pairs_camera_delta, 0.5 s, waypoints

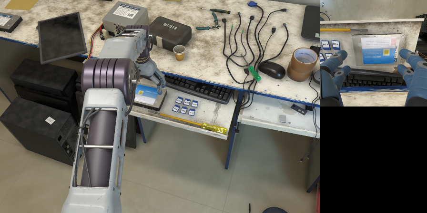R -52 -85 1236, 9 59 81, -94 -23 27, 103, tips 18 -60 147, 18 59 147, -18 59 147, -18 -59 147. Camera 1038, -9 -58 -81

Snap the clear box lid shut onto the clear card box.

position x=-10 y=+28 z=+48 rotation rx=+0.2 ry=+0.0 rz=+0.0 grip=+1 index index_x=+0 index_y=+0 index_z=+0 middle middle_x=+0 middle_y=+0 middle_z=+0 ring ring_x=+0 ring_y=+0 ring_z=+0
